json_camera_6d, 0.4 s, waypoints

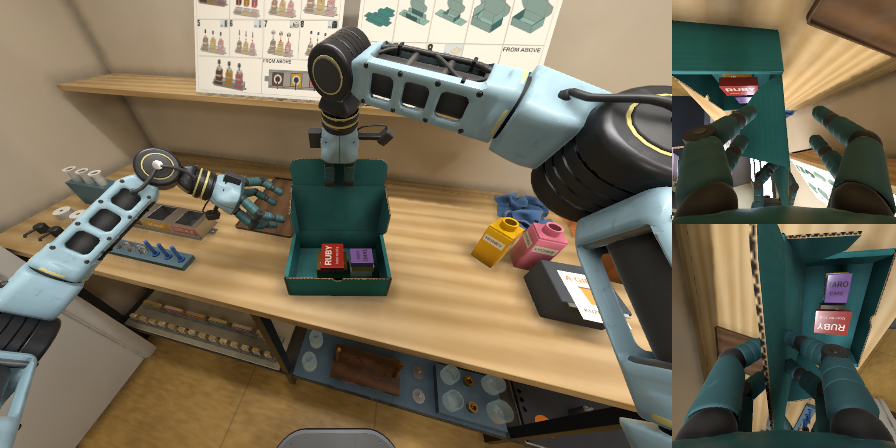R 7 -93 483, 0 53 85, -1 85 -53, 0, tips 18 -6 130, 19 6 131, -19 6 130, -19 -6 130. L -143 -38 525, 79 27 56, -19 -76 63, 57, tips 19 37 131, 19 -36 131, -19 -49 130, -19 38 131. Base. Head 0 43. Camera 495, 0 -73 -68
{"right": {"position": [0.007, -0.093, 0.483], "rotation": [1.000, 0.012, -0.008, -0.014, 0.850, -0.526], "gripper": 0.000, "thumb": [0.018, -0.006, 0.130], "index": [0.019, 0.006, 0.131], "middle": [-0.019, 0.006, 0.130], "ring": [-0.019, -0.006, 0.130]}, "left": {"position": [-0.143, -0.038, 0.525], "rotation": [-0.588, 0.598, 0.545, -0.189, -0.756, 0.626], "gripper": 0.057, "thumb": [0.019, 0.037, 0.131], "index": [0.019, -0.036, 0.131], "middle": [-0.019, -0.049, 0.130], "ring": [-0.019, 0.038, 0.131]}, "base": [0.000, 0.000, 0.000], "head": [-0.002, 0.750]}

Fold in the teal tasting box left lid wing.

{"right": {"position": [0.007, -0.094, 0.482], "rotation": [1.000, 0.011, -0.007, -0.013, 0.851, -0.525], "gripper": 0.000, "thumb": [0.018, 0.023, 0.109], "index": [0.019, -0.037, 0.091], "middle": [-0.019, -0.034, 0.094], "ring": [-0.019, 0.034, 0.094]}, "left": {"position": [-0.156, 0.011, 0.489], "rotation": [-0.443, 0.896, -0.032, -0.506, -0.220, 0.834], "gripper": 0.057, "thumb": [0.019, 0.037, 0.131], "index": [0.019, -0.037, 0.130], "middle": [-0.019, -0.037, 0.131], "ring": [-0.019, 0.038, 0.131]}, "base": [0.000, 0.000, 0.000], "head": [-0.003, 0.750]}
